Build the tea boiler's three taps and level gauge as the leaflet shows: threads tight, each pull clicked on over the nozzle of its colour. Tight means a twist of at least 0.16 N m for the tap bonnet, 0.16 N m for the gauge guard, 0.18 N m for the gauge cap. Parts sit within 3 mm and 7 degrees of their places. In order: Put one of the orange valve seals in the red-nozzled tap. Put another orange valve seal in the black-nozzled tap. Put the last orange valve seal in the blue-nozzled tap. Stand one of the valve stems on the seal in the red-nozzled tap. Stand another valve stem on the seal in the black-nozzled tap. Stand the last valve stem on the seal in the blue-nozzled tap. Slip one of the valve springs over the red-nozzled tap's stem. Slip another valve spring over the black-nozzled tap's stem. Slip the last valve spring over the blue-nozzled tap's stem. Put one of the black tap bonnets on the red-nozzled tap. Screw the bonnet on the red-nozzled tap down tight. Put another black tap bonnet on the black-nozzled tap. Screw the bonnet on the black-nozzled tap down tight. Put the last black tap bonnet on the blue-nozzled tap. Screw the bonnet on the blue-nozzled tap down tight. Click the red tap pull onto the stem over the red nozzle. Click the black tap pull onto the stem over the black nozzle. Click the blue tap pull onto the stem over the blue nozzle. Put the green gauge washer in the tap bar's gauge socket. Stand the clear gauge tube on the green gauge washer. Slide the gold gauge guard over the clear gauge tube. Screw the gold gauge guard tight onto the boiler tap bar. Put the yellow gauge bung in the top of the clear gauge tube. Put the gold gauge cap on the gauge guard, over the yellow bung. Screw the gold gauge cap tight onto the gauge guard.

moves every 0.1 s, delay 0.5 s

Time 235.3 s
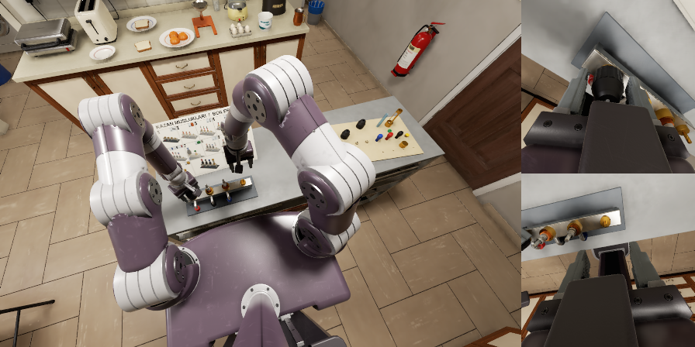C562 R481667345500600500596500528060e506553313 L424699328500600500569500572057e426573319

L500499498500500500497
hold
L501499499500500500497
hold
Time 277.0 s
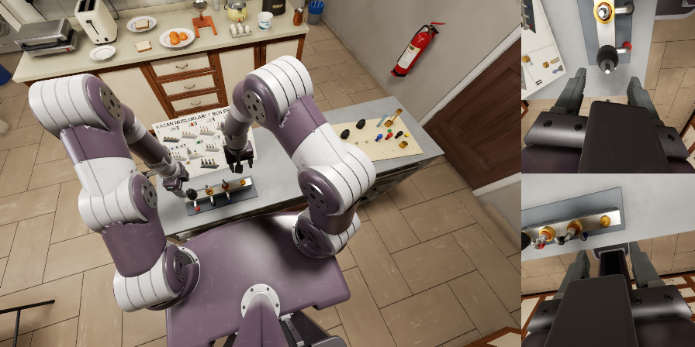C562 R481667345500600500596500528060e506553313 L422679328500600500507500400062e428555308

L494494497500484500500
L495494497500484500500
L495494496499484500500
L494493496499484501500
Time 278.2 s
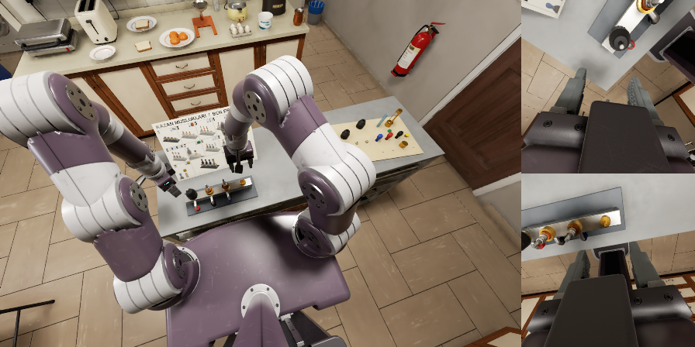C562 R481667345500600500596500528060e506553313 L414672324500600500573500432062e424550301

L491498498500484501500
L492498498500484500500
L492498497500484500500
L492498497500484500500
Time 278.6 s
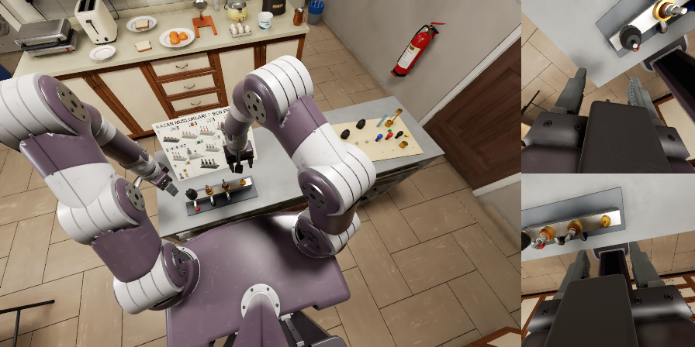C562 R481667345500600500596500528060e506553313 L410672324500600500588500452062e422550300

L491498498500484500500
L491499498500484501500
L492499498500484501500
L492499498500484500500
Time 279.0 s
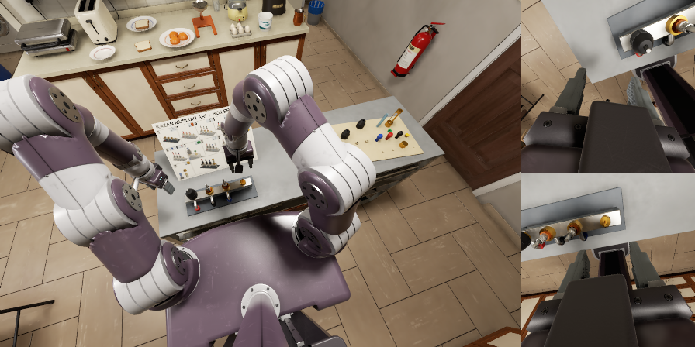C562 R481667345500600500596500528060e506553313 L406671323500600500597500475062e419550299

L492498498500484500500
L493498498500486500500
L495499498500490500500
L498499499500495501500
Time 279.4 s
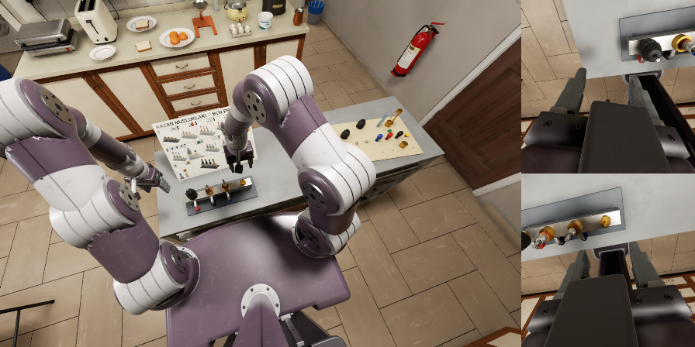C562 R481667345500600500596500528060e506553313 L402671323500600500600500500062e417550298

hold
hold
hold
B500498500
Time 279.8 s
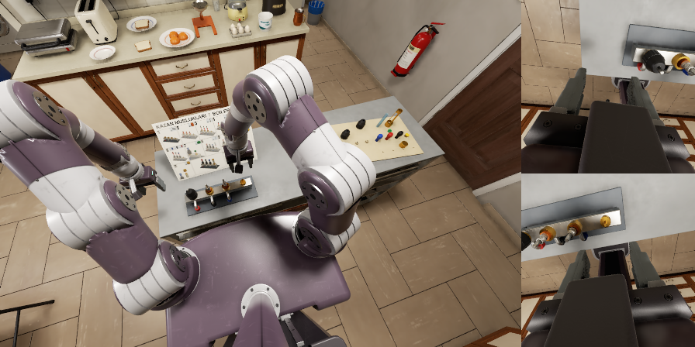C562 R481667345500600500596500528060e506553313 L398671322500600500597500523062e415550297

B500493500
B500486500
L503498499500500500500 B501479500
L504498500 B501473500
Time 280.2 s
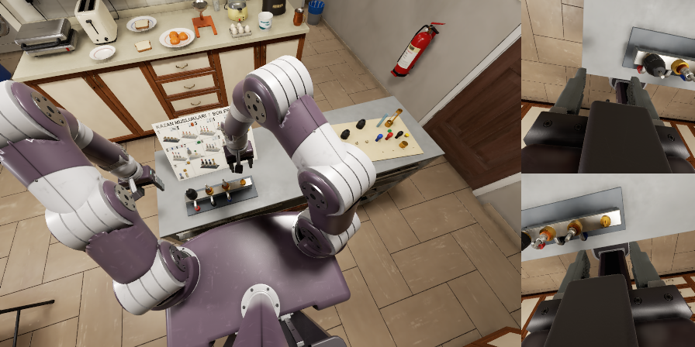C562 R481667345500600500596500528060e506553313 L397671322500600500596500528062e414551297

B501467501
B500460501
B501455500
B501450500
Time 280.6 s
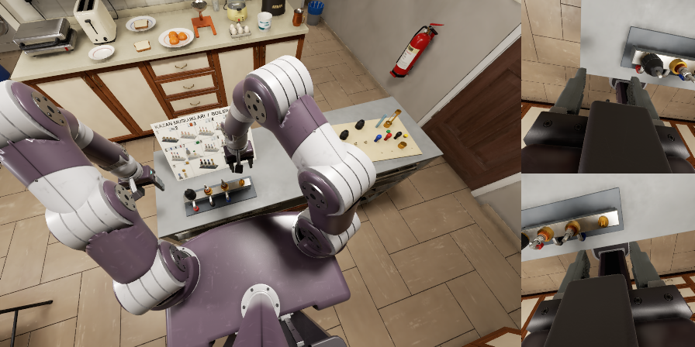C562 R481667345500600500596500528060e508553314 L398671322500600500596500528062e416551297

B501445501
B501441501
B501438500
B501435500
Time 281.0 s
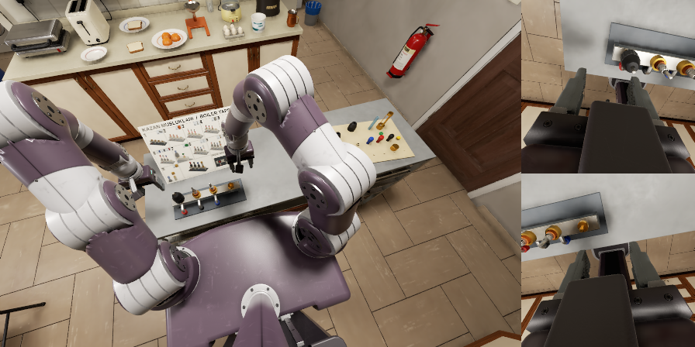C562 R481667345500600500596500528060e507553313 L398671322500600500596500528062e415551297

B501432501
B502429501
B502428501
B501428500
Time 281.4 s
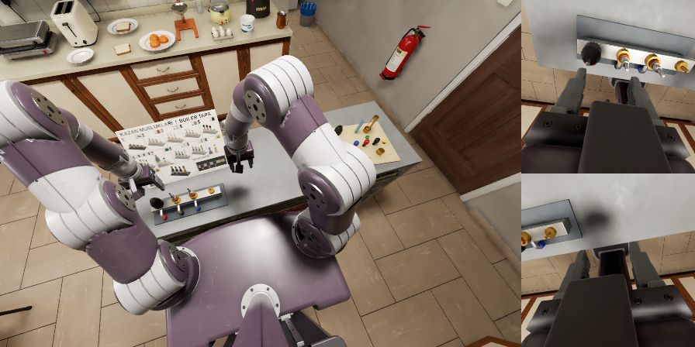C562 R481667345500600500596500528060e507553313 L397671322500600500596500528062e415551297

B501429500
B502429501
B502430501
B501432501
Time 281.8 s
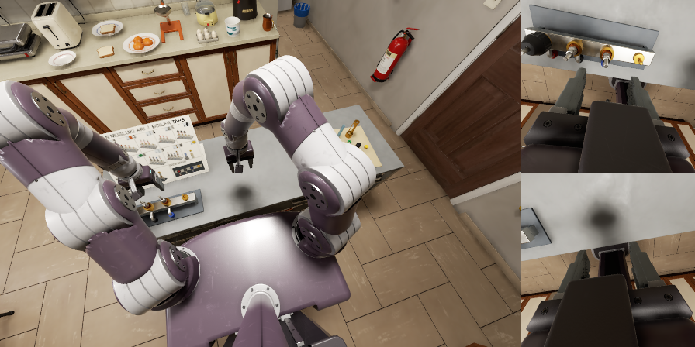C562 R481667345500600500596500528060e507553314 L397671322500600500596500528062e415551297

B501434500
B501437500
B501440501
B501445501
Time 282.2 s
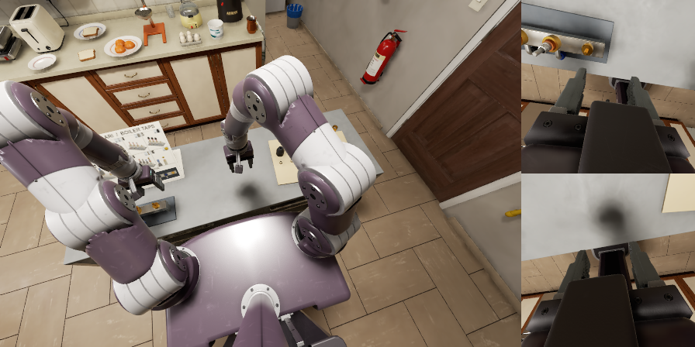C562 R481667345500600500596500528060e506553313 L397671322500600500596500528062e414551297

B501450500
B501455500
B501460501
B501466501
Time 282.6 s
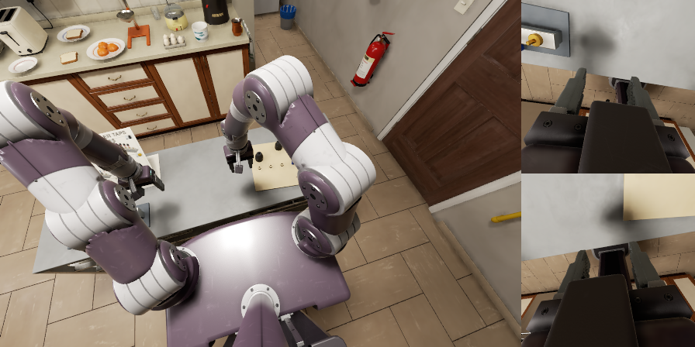C562 R480667345500600500596500528060e506553313 L397671322500600500596500528062e414551297

B501472500
B500479500
B500485500
B500492500
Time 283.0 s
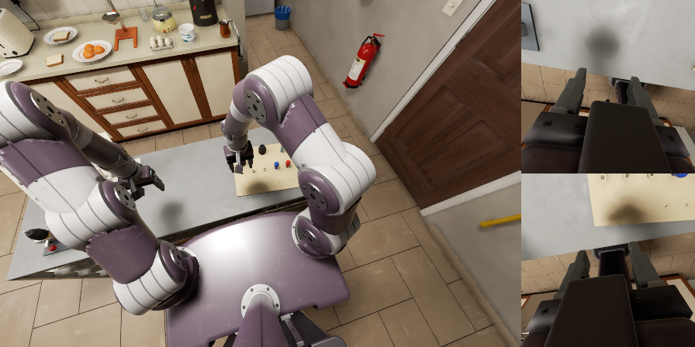C562 R480667345500600500596500528060e505553313 L397671322500600500596500528062e413551297

hold
hold
R500503506
R503508514
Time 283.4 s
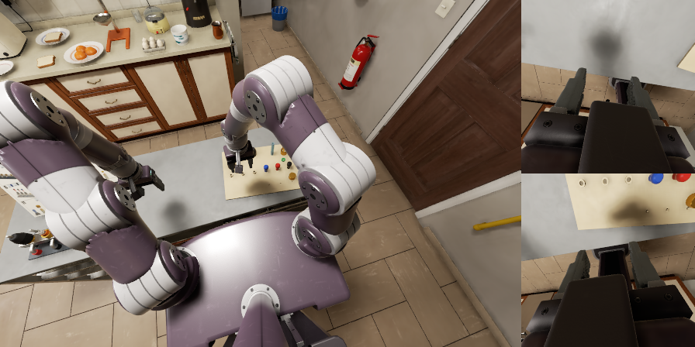C562 R480667344500600500596500528060e505553313 L396671322500600499596500528062e413551296

R504512522
R505514527
R504515528
R504516529
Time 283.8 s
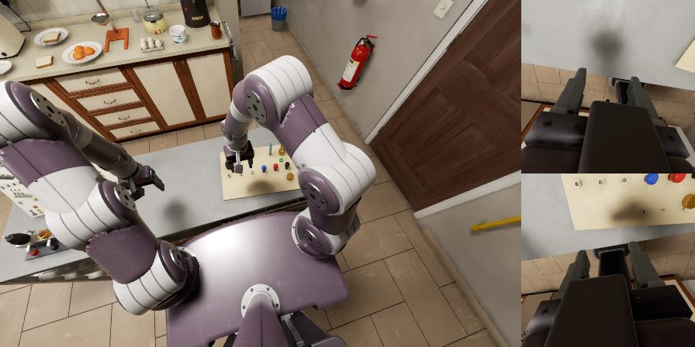C562 R481667345500600500596500528060e506553313 L397671322500600500596500528062e414551297

R504516529
R504516529
R504516528
R504515528501501500504
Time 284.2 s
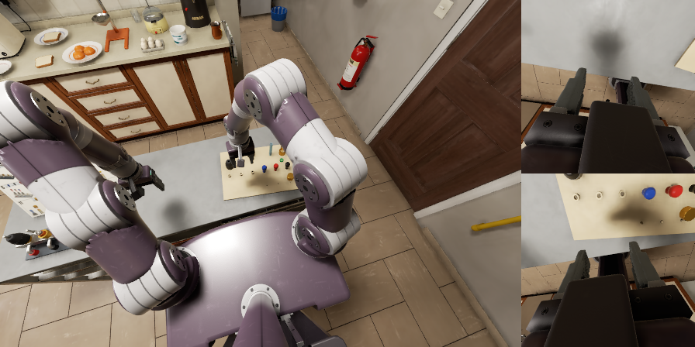C562 R482672354500600499596500528060e505558320 L397671322500600500596500528062e414551297

R504515528
R504516529501500500497
R503516529
R504516528
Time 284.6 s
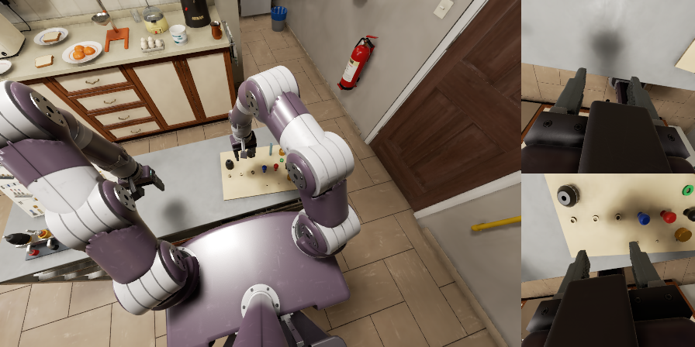C562 R483679366500600499596500528060e505567329 L397671322500600500596500528062e414551297

R503516527
R503517525
R503520519
R502524512
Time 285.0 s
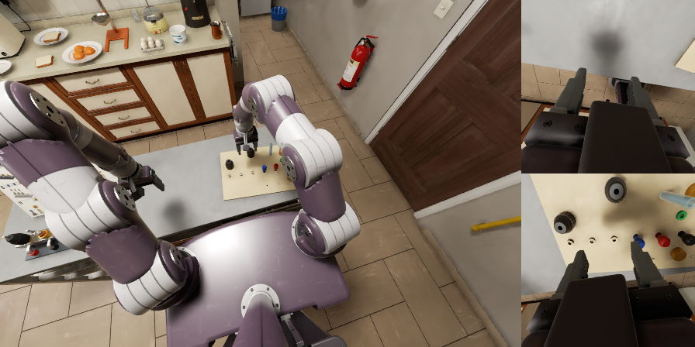C562 R484687379501600499596500527061e505578337 L397671322500600500596500528062e414550297

R501529506
R500531502
R500532500
R500531500
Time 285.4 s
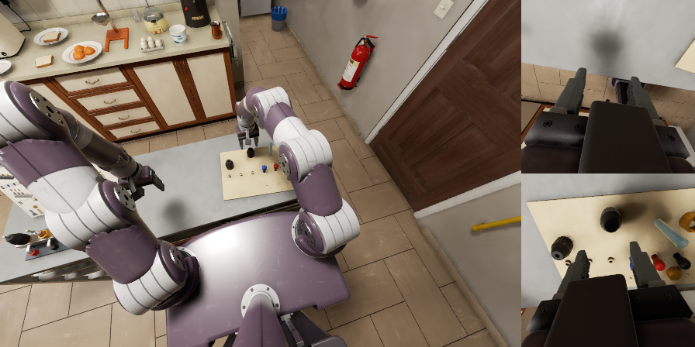C562 R486694391501600499596500527061e506591344 L397671322500600500596500528062e414550296

R501525499
R501518499
R500508499
hold
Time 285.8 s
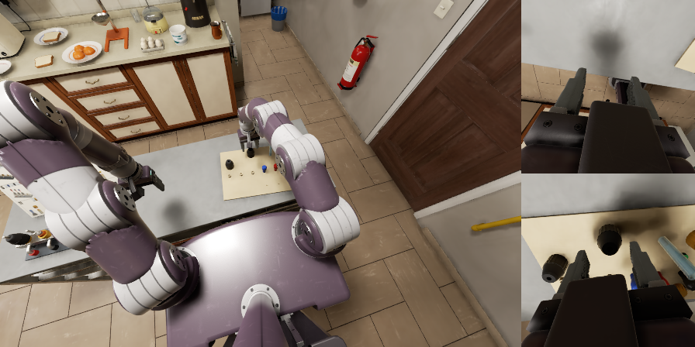C562 R486707395501600499596500527061e506604346 L397671322500600500596500528062e414550296

hold
R501499499
hold
R501499499501501500496
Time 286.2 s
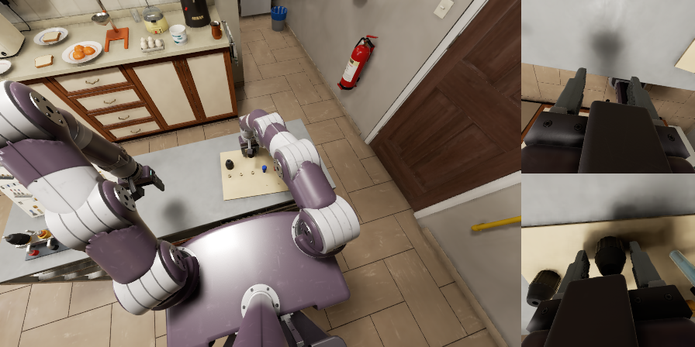C562 R486718395501600499596500527061e506615347 L397671322500600500596500528062e414550296

hold
R501499500500500500496
hold
R501499499500500501496
hold
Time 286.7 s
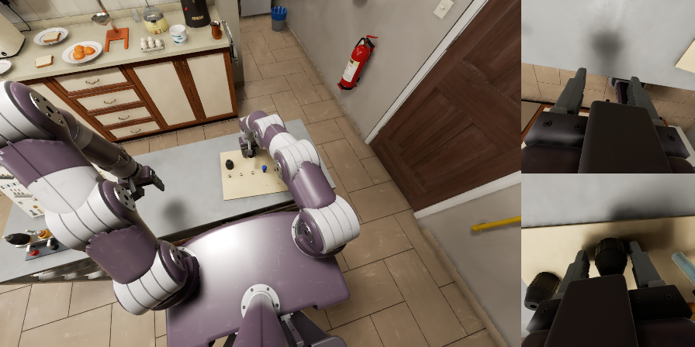C562 R486719395500600500596500527061e506616347 L397671322500600500596500528062e414550296

R500499499500500500496
hold
R501499499500500500496
R501499499
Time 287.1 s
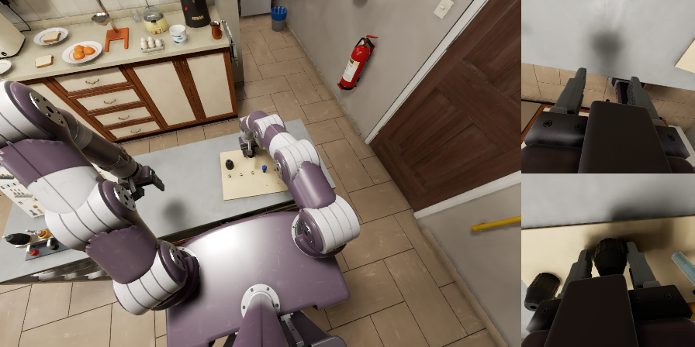C562 R486719395501600500596499527053e506616347 L397671322500600500596500528062e414550296

R501499499500500500496
hold
hold
hold
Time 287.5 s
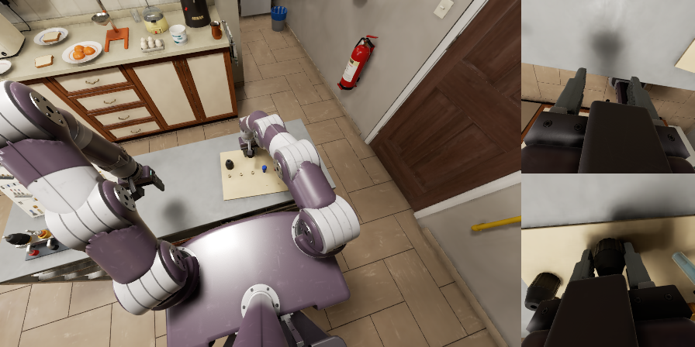C562 R486719395500600500596500527045e506616347 L397671322500600500596500528062e414550296

R501490499
R501481499 L502499500
R500471499 L507500504
R500466498500500500500 L514502509
R501463499 L522505515
R502463498 L527506519
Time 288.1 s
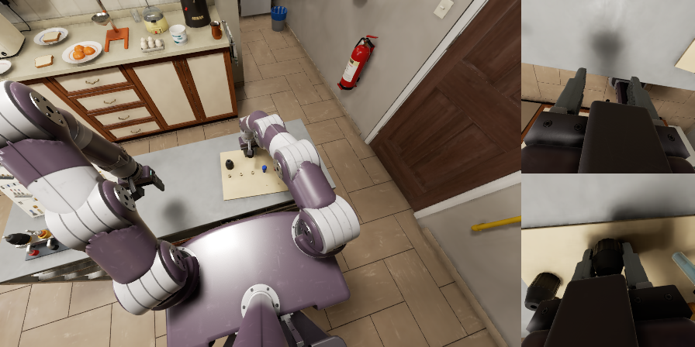C562 R486719394500600500596500527041e506616347 L397671322500600500596500528062e414550296

R505465495 L528506521
R508469489 L528506521
R512474482 L528506520
R515477477 L528506521
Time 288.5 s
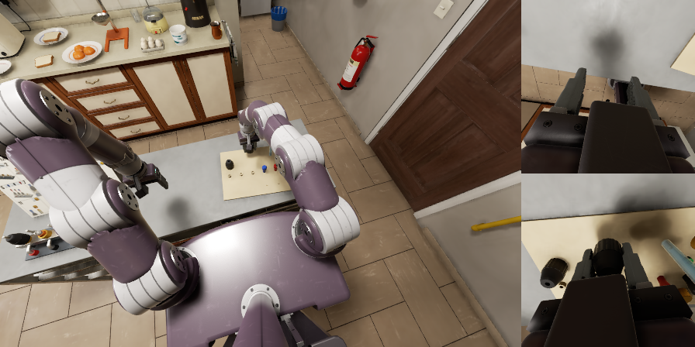C562 R486706395500600501596500527041e506604346 L401672325500600499596500528062e416551298

R517478475 L528506521
R518479474 L528506521
R518479474 L527507521
R518479474 L527506521
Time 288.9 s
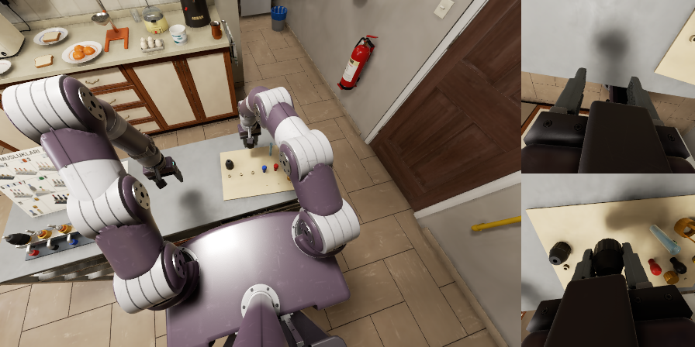C562 R488692391500600501596500527041e508590344 L413675334499600499596501527062e423554305

R519480474 L528506521
R520481475 L528506521501501500500
R523485478 L528506521
R527489480 L527507522
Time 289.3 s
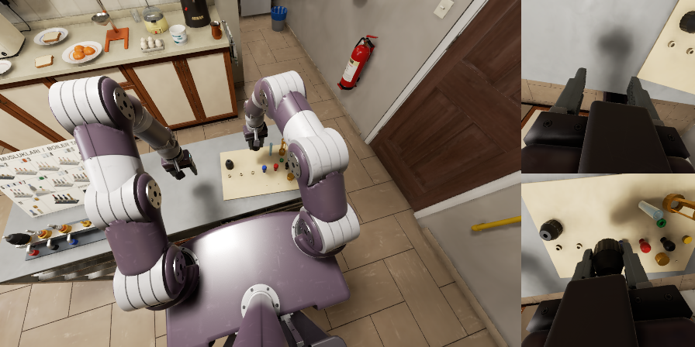C562 R495683381500600501596500527041e511575338 L425678344499600499596501528062e431558311

R530492482 L525511522501500499500
R532493482 L523514522
R532494483 L522516523
R532495483 L521517522
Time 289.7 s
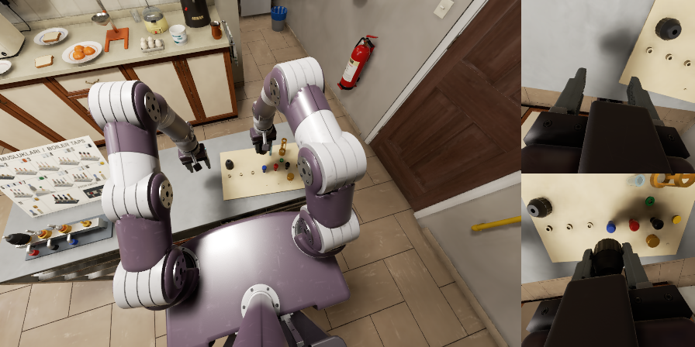C562 R503675371500600501596500527041e517563331 L436681353499600499596501527062e439564317

R531494483 L520517522
R530494483 L519518521
R524495487 L517520518
R517497491 L513523515
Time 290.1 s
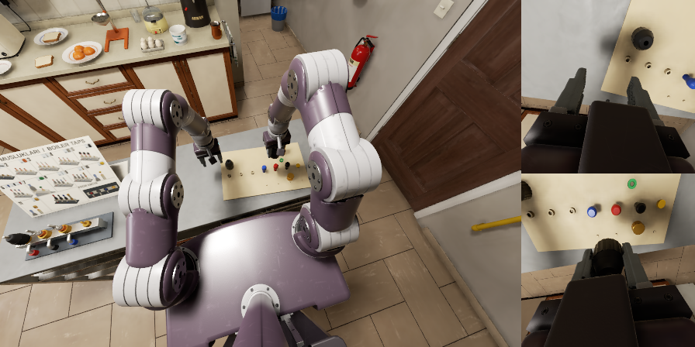C562 R516672363499600501596500527041e524557326 L447687363499600499596501527062e446572322

R509498494 L507528509
L502533504
L499535500
L499533499
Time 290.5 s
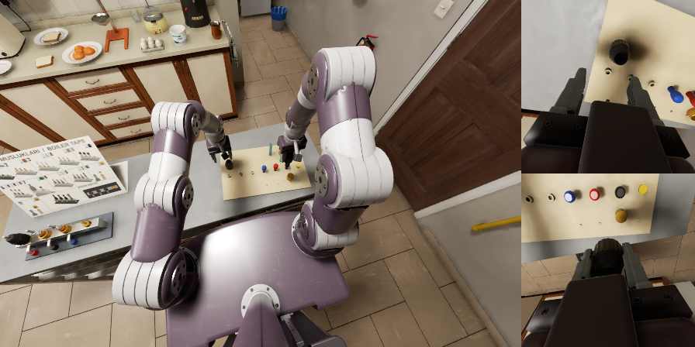C562 R529670357499600500596500526041e531552321 L456695373499600499596501527062e452584326

L499526499
L499518499
L499509499
hold
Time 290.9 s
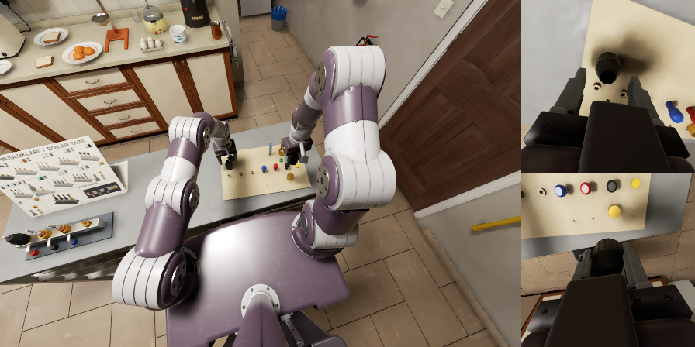C562 R532669355500600500596500526041e534551320 L459708376500600499596501527062e454598329

hold
hold
hold
L499499499500500500496
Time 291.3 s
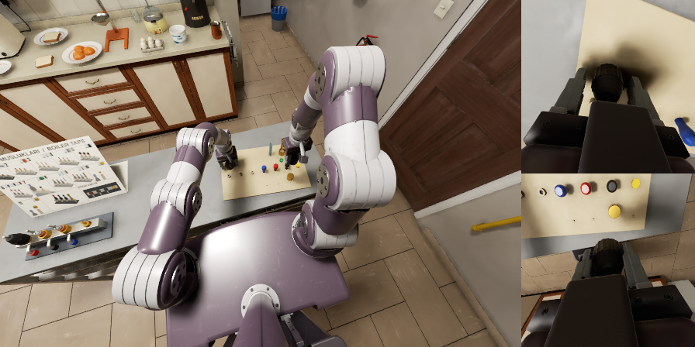C562 R532669355500600500596500527041e534551320 L459719376500600500596500527062e454609330

hold
L500499499500500500496
hold
L499499499500500500496
hold
L499499499501500500496
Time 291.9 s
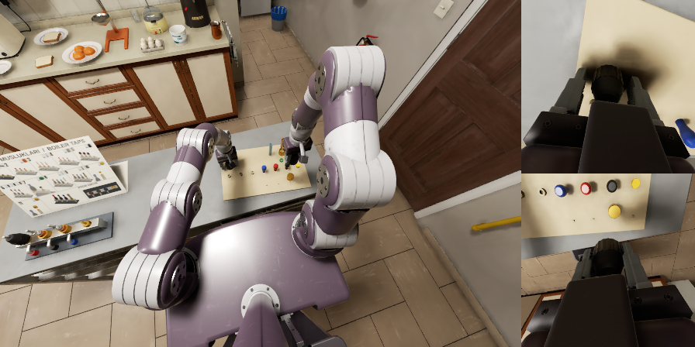C562 R532669355500600500596500527041e534551320 L459719376500600500596500527059e454610330

hold
L500499498500500500496
hold
L500499499500500500496
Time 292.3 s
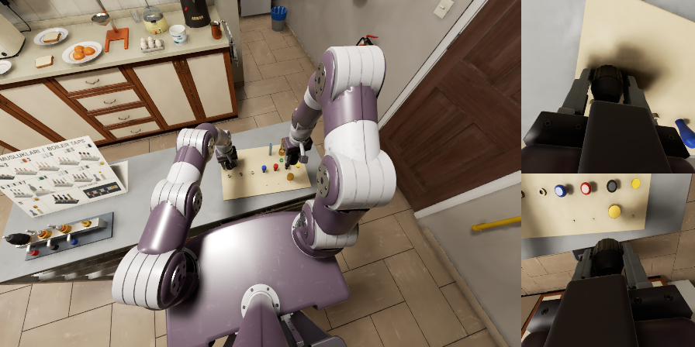C562 R532669355500600500596500527041e534551320 L459719376500600500596500527051e454610330

hold
hold
hold
hold
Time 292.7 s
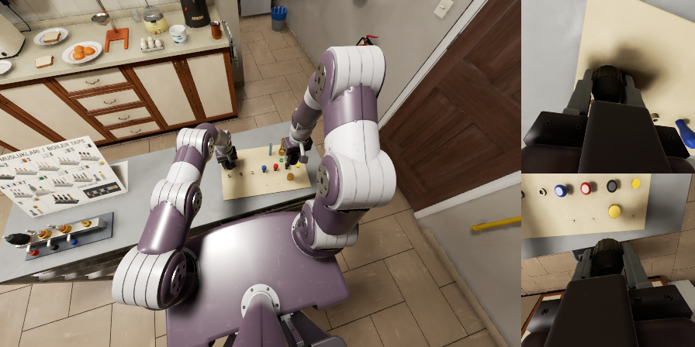C562 R532669355500600500596500527041e534551320 L459719376500600500596500527043e454610330

hold
R499499499
hold
R499499498
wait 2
L499488498
L500476498
L500464499
L499457499
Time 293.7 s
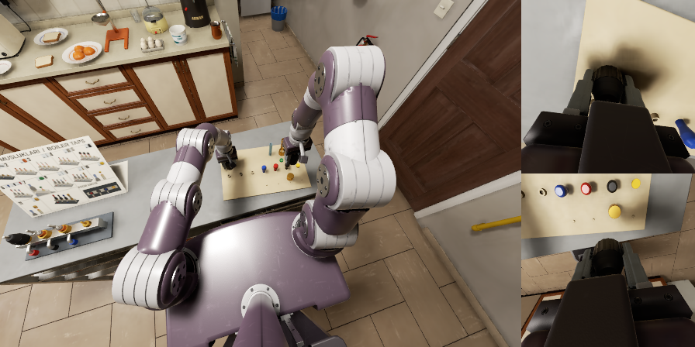C562 R532669355500600500596500527041e534551320 L459719376500600500596500527042e454610330

L498455496
L496458490
L493465480499500499500
R499498499 L490472471
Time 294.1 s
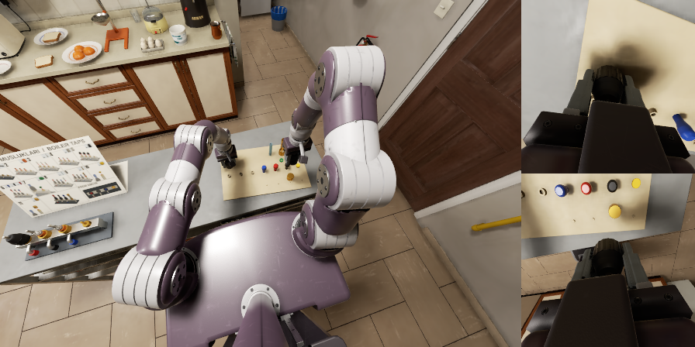C562 R532669355500600500596500527041e534551320 L459714376500600500596500527042e454605330

L488476465
L487477461
L486478460
L486478461
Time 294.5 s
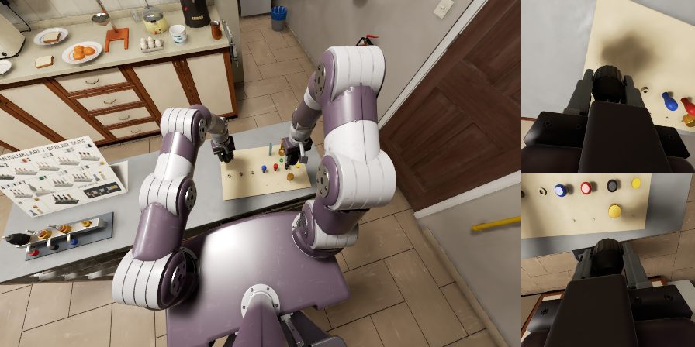C562 R532669355500600500596500527041e534551320 L458696374500600501596500527042e453587327

L486478460
L486478460
L486479460
L487479462
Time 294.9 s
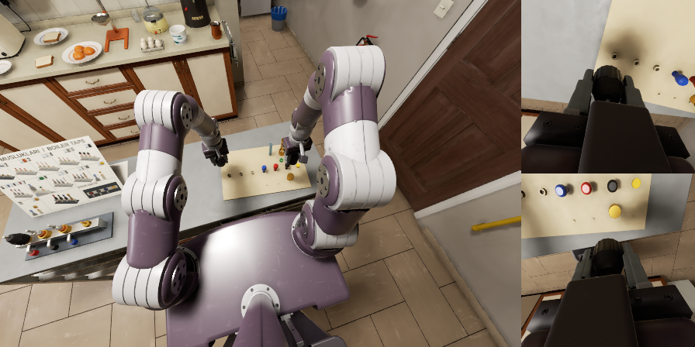C562 R532669355500600500596500527041e534551320 L454686361501600501596499527042e450570321

L490483469
L493489479
L496494489
hold
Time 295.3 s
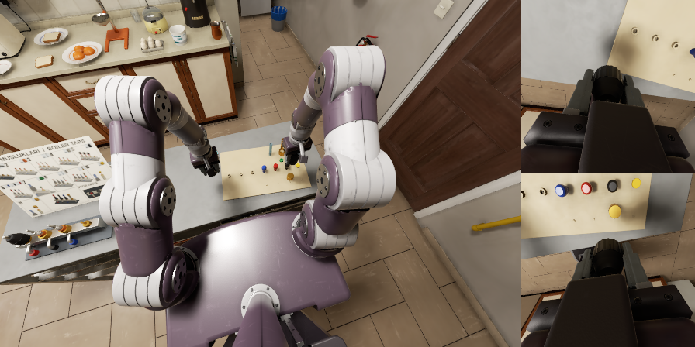C562 R532669355500600500596500527041e534551320 L448676344501600501596499527042e447557312

hold
hold
L500499498
B500503500
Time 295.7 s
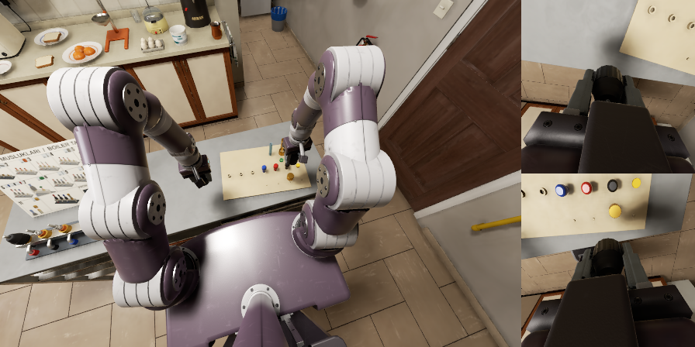C562 R532669355500600500596500527041e534551321 L443669332501600500596499527042e444548304

B500509500
B500516500
B500523500
B499529500
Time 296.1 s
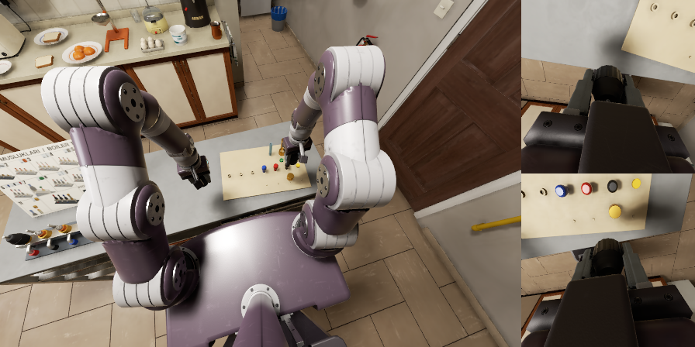C562 R532669355500600500596500527041e534551320 L443669331501600500596500527042e444548303

B499536499
B499542499
B500547500
B500551500
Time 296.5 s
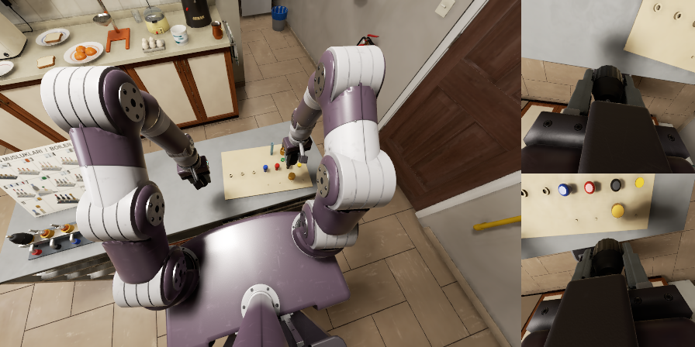C562 R531669355500600500596500527041e532551320 L442669330500600500596500527042e442548302

B499556499
B499561499
B499564500
B499567500
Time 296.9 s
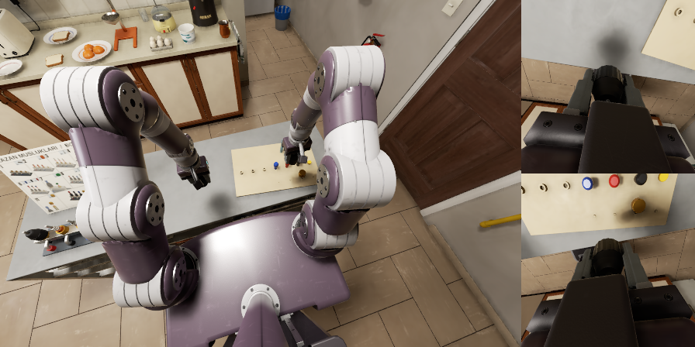C562 R532669355500600500596500527041e533551320 L442669330500600500596500527042e443548302

B499569499
B499571499
B499572500
B499572500
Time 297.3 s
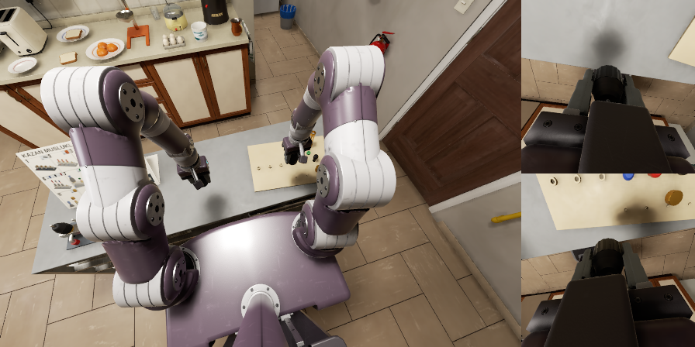C562 R532669355500600500596500527041e533551320 L442669330500600500596500527042e443548302

B499572499
B499571499
B499570499
B499567500
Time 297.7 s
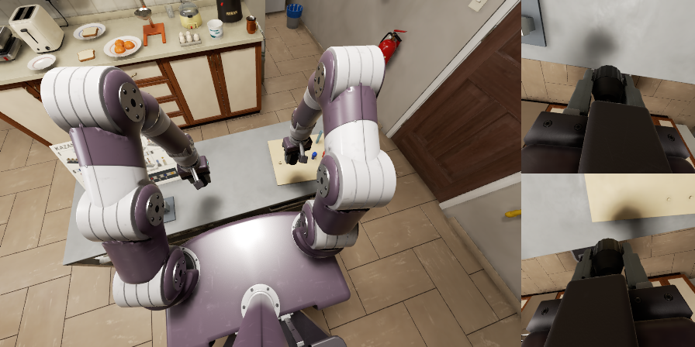C562 R532669355500600500596500527041e534551320 L443669330500600500596500527042e443548303

B499565500
B499561499
B499557499
B499552500
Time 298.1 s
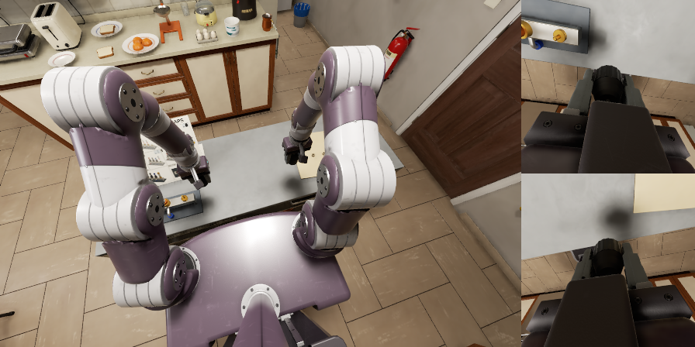C562 R532669355500600500596500527041e534551320 L443669330501600500596500527042e444548303

B499548500
B499543500
B499536500
B500530500
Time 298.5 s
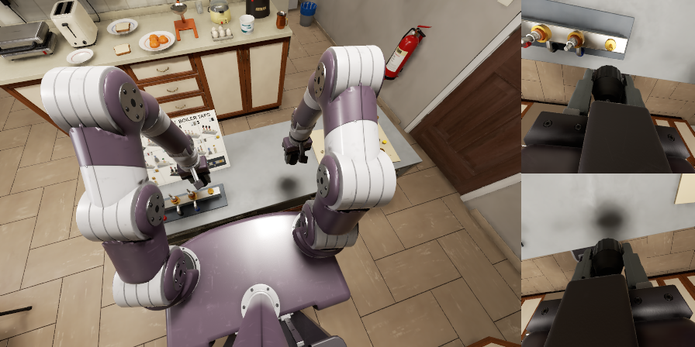C562 R532669355500600500596500527041e534551320 L443669330501600500596499527042e444548303

B500524499
B500518499
B500511500
hold
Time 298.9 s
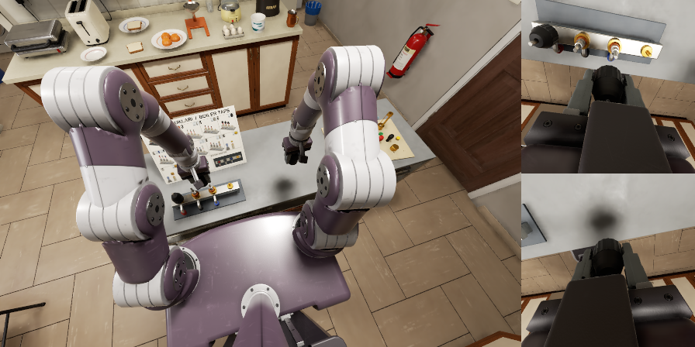C562 R532669355500600500596500527041e535551320 L443669331501600500596499527042e444548303

hold
hold
L500504501
L497511502
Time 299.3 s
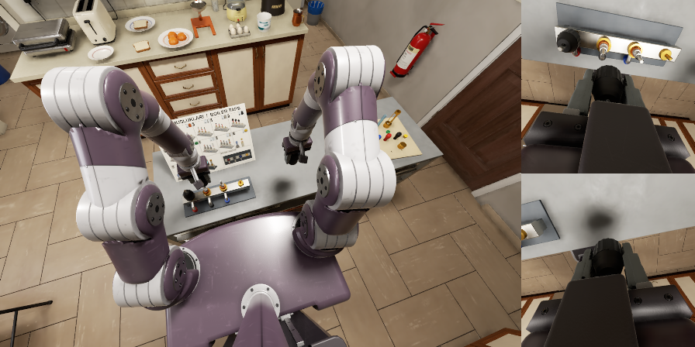C562 R533669355500600500596500527041e535551320 L443669331501600500596499527042e444548303

L496517503
L496519504
L497516504501499501500
L498511502
